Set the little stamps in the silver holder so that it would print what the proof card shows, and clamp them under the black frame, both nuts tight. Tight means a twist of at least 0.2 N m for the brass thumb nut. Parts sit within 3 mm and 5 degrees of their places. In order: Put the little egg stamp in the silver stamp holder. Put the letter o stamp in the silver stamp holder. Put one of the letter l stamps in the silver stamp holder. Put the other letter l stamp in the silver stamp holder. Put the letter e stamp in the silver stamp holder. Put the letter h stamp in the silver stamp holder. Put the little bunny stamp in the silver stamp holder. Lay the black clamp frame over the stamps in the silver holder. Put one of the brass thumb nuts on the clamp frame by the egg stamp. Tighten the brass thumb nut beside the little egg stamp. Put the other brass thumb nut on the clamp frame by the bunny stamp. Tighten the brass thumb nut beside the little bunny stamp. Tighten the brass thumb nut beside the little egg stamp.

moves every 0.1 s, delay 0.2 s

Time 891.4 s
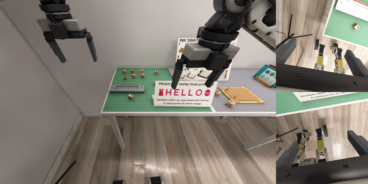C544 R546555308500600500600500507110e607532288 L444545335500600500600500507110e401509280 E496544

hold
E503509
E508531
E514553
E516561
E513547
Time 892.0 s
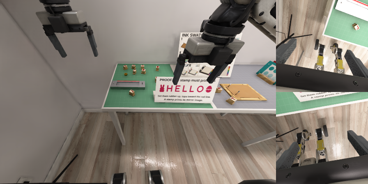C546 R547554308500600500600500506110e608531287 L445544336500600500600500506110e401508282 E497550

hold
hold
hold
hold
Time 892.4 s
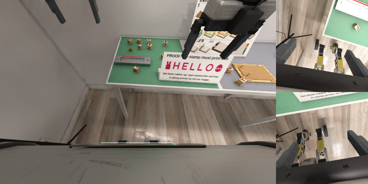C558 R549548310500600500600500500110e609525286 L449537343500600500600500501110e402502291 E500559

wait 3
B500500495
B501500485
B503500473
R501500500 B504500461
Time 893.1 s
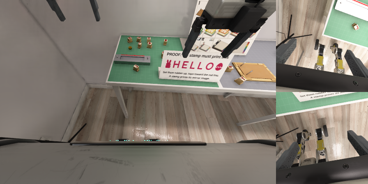C559 R550547309500600500600500499110e610524284 L451537344500600500600500499110e404502293 E500559

L501500501 B505500450
B506500441
R501500500 L502500500 B507499434
B507499428
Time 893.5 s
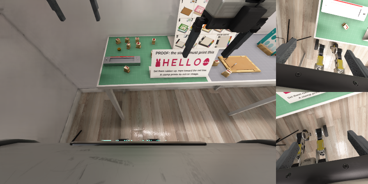C559 R556546307500600500600500493110e614523278 L459536348500600500600500493110e409500300 E500559

B508499424
R501500499 B508500423
B507500423
B507500426
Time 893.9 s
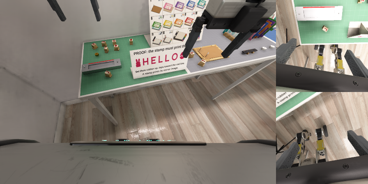C558 R561542308500600500600500494110e619519280 L464532348500600500600500494110e413496300 E500559

B507499430
B506499437
B505500446
R499500500 B505500456
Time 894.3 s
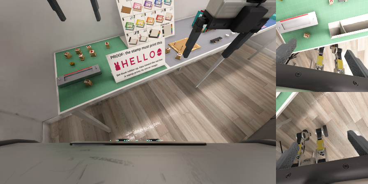C559 R555546310500600500600500496110e614523283 L457536348500600500600500496110e408500299 E500559

B504500466
L499500500 B502500478
B501500490
R498499499 L498500499 B507500498
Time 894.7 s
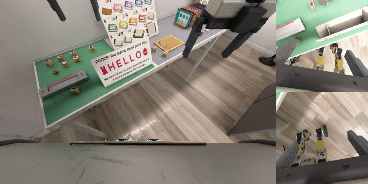C559 R553547311500600500600500499110e612524285 L454537345500600500600500499110e406501294 E500559

B520500501
B535500501
B548500500
B556500500
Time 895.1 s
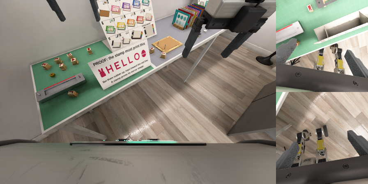C559 R553546314500600500600500499110e613523290 L453536348500600501600500500110e406501297 E500559

B558500500
B555500500
L500499499 B548500500
B537500500
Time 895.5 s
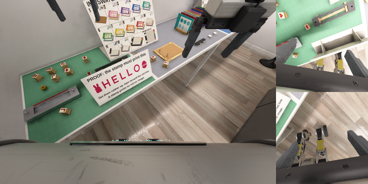C559 R551547317500600500600500501110e611524293 L451538349500600500600500501110e404502297 E500559

B522500500
B508500502
B501500509
B500500520
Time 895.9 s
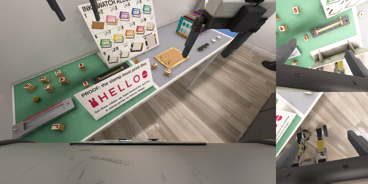C559 R553546311500600500600500501110e613523287 L453536344500600500600500501110e406500292 E500559

L499501501 B503500532
B506500544
R499500501 L499500500 B508500554
L499500500 B509501563
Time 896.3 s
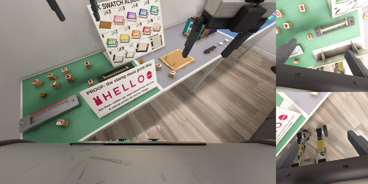C559 R548547312500600500600500503110e609524290 L447537342500600500600500504110e402501289 E500559

L499500499 B509501570
B509501575
L499500500 B510500577
R500500500 B510500577
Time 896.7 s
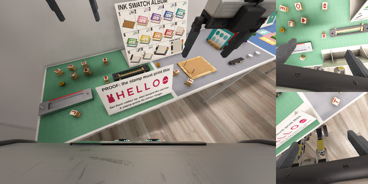C560 R545544314500600500600500506110e606521294 L443534341500600500600500506110e399498287 E500559

B509501575
B509501572
B508501566
B507500558
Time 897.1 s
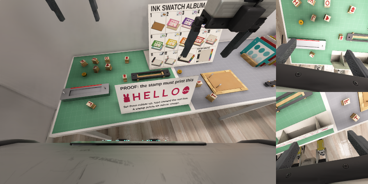C559 R544548315500600500600500505110e605525294 L442538343500600500600500505110e398502289 E500559

B506500548
L501499499 B505500538
R501500500 L501500500 B503500526
L501500500 B501500513
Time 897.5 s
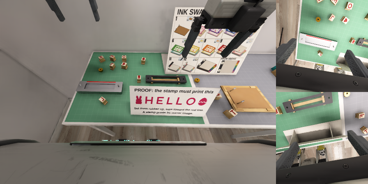C559 R548547309500600500600500503110e608524286 L447537339500600500600500503110e401502286 E500559

R502500499 L502500500 B505500503
B515500500
R500501501 B524500500
B522500500
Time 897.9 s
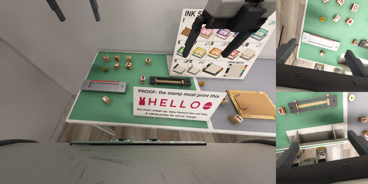C558 R551547312500600500600500499110e610524288 L451537346500600501600500499110e404501296 E500559

hold
hold
hold
hold
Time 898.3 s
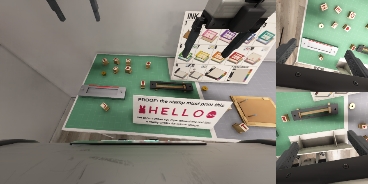C559 R553547308500600500600500500110e613524284 L453537343500600500600500500110e406501291 E500559

hold
hold
hold
hold
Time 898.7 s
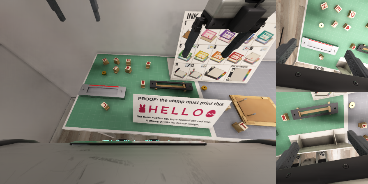C559 R551544310500600500600500501110e611521286 L451534343500600500600500501110e404499291 E500559

L503503501500498500500
L506505501500496500495
L512509503500494500500
L518513505500490500494
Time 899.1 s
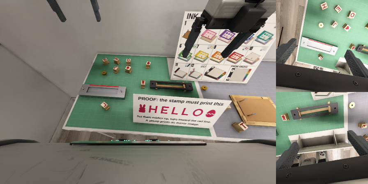C559 R551544310500600500600500501110e611521286 L452535343500600500600500504105e405499292 E500559

L523517505500487500500
L526519505500485500495
L527521506500485500500
L527521507500485500495
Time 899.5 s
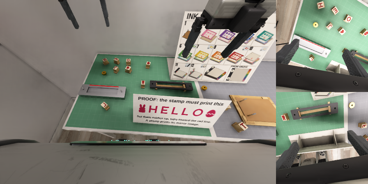C559 R551544310500600500600500501110e611521286 L461542345500600500598500522094e410501296 E500559

L528521506500484500500
L528521505500484500495
L528521505501485499500
L529521505501485499494
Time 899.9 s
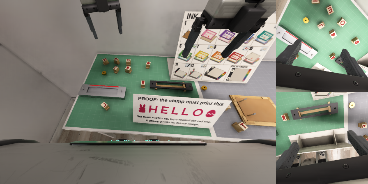C559 R551544310500600500600500501110e611521286 L473551348500600500590501544084e419503301 E500559

L529521506500484500500
L528521506500484500495
L528521507500485500500
L528520507501485500494e528506506
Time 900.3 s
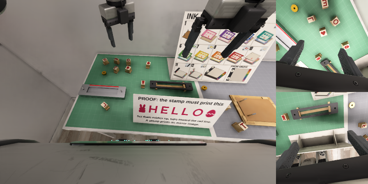C559 R551545310500600500600500501110e611521286 L486561351500600500577500564073e429507305 E500559

L528520506501485500500
L528520506500484499495
L527521506500484499500
L527520506500485500495
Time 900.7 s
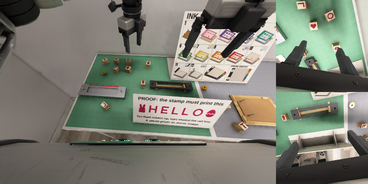C559 R551544310500600500600500501110e611521286 L498569354500600500560500580062e442511308 E500559

L527520507501485500500
L527520507501485500496
L524518507500486500500
L521515506500488500500
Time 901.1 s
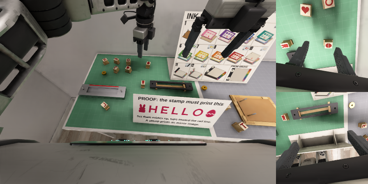C559 R551544310500600500600500501110e611521286 L509578357500600500540500592053e456517308 E500559

L515511504501492500500
L508507502501496500500
L503503501
L501501500
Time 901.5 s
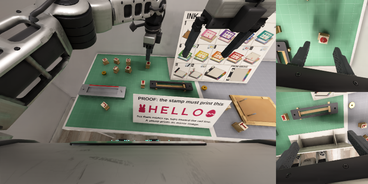C559 R551544310500600500600500501110e611521286 L516583358500600500528500596053e466522306 E500559

hold
L500500500500499500500
hold
hold
L499503500500500500497
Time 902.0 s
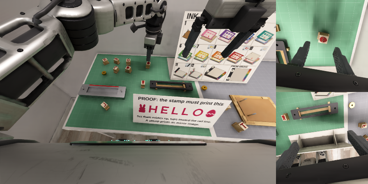C559 R551544310500600500600500501110e611521286 L516583358500600500527500596053e467522306 E500559

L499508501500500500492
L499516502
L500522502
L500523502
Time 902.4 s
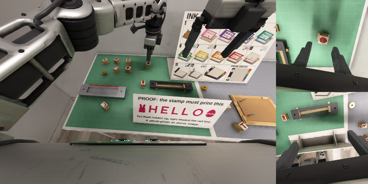C559 R551544310500600500600500501110e611521286 L516586359500600500527500596045e467524306 E500559

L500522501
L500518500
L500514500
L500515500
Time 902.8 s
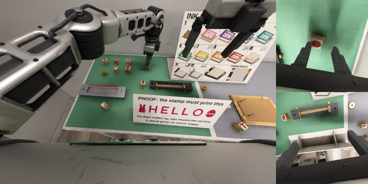C559 R551544310500600500600500501110e611521286 L516595359500600500527500596045e469529305 E500559

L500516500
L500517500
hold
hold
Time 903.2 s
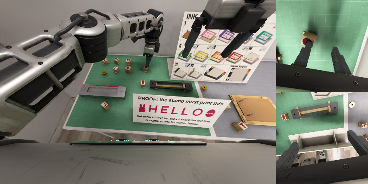C558 R551545310500600500600500501110e611522287 L516595360499600500527501596045e471530305 E500559

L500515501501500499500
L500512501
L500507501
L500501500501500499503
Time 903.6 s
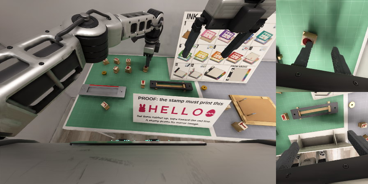C558 R551544310500600500600500501110e611522287 L516595360499600499527501596045e471530305 E500559

L500495500
L499489498
L496488493
L493494487
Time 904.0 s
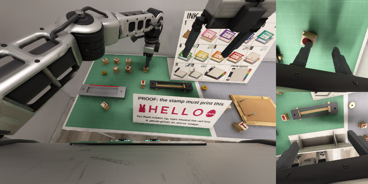C559 R551544310500600500600500501110e611521286 L516594359500600499527501596048e467527306 E500559

L492499486
L493500487
L495499490
L497499494
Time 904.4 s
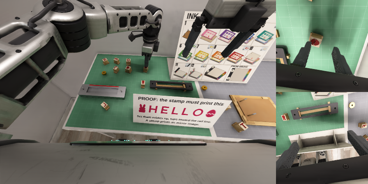C559 R551544310500600500600500501110e611521286 L513591354500600500527500596048e457524308 E500559

hold
hold
hold
L500501500
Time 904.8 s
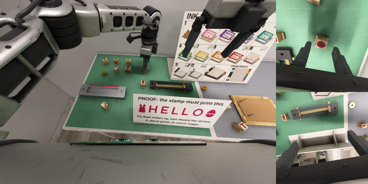C559 R551544310500600500600500501110e611521286 L512591352500600500527500596048e455523308 E500559

L500502500500501500500
L500504500
L500505500500501500500
L500506500500502501500
L500506500500502501496
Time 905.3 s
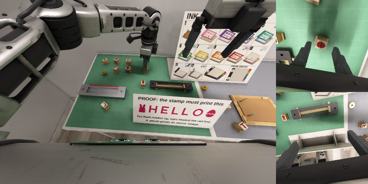C559 R551544310500600500600500501110e611521286 L512592352500600500528500596048e455524308 E500559

L500506500500502500500
L500505500
L499505500500501500500
L499506500500502500500
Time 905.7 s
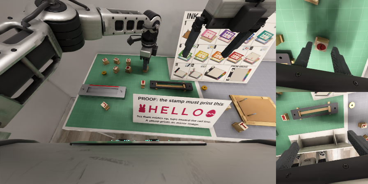C559 R551544310500600500600500501110e611521286 L512595351500600500530500595044e456525308 E500559

L500506500500502500500
L500506500500502500500
L500506499
L500505499500501500500
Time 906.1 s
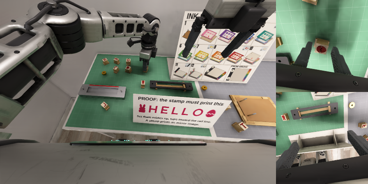C559 R551544310500600500600500501110e611521286 L512597351500600500533500595044e456526308 E500559

L500504500500501500500
hold
L500501500
hold
